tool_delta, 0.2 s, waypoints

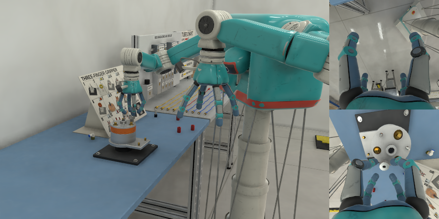R -119 371 1318, 1 100 0, -31 1 95, 41, tips 0 -27 123, 27 0 123, 0 27 123, -27 0 123. L 117 232 826, 0 100 0, -22 0 97, 126, tips 0 73 123, 73 0 123, 0 -73 123, -73 0 123. Base. Camera 536, 1 26 96, 100 -3 0

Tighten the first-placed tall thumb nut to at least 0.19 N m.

R500500508500500455499i500500500m500500500r500500499 L500500500 B499500500
